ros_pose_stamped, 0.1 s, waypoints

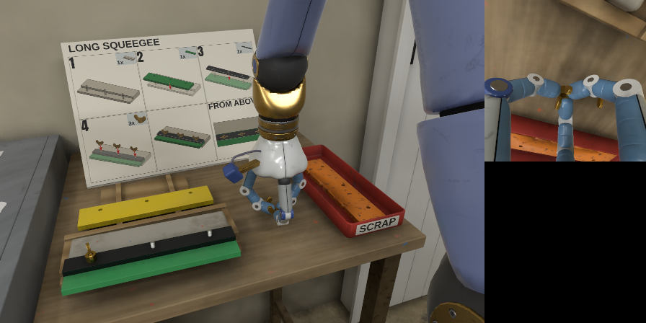R 434 -149 20, 0 0 -100, 91 -42 0, 8, tips 0 -15 131, 9 6 131, -9 6 130. Base. Camera 57 170 381, 74 -49 -46, -57 -82 -2
pose: {position: {x: 0.4345, y: -0.1491, z: 0.0201}, orientation: {x: 0.842, y: 0.540, z: -0.001, w: 0.002}}
gripper: {position: 0.0084}
thumb: {thumb_x: 0.0000, thumb_y: -0.0146, thumb_z: 0.1311}
index: {index_x: 0.0094, index_y: 0.0057, index_z: 0.1312}
middle: {middle_x: -0.0093, middle_y: 0.0059, middle_z: 0.1304}
base: {forward: 0.0000, left: 0.0000, turn_left: 0.000}

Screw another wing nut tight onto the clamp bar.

pose: {position: {x: 0.4350, y: -0.1270, z: 0.0697}, orientation: {x: 0.770, y: 0.638, z: 0.001, w: -0.001}}
gripper: {position: 0.0000}
thumb: {thumb_x: 0.0000, thumb_y: -0.0073, thumb_z: 0.1264}
index: {index_x: 0.0004, index_y: -0.0001, index_z: 0.1246}
middle: {middle_x: -0.0007, middle_y: 0.0001, middle_z: 0.1238}
base: {forward: -0.0001, left: -0.0004, turn_left: 0.000}
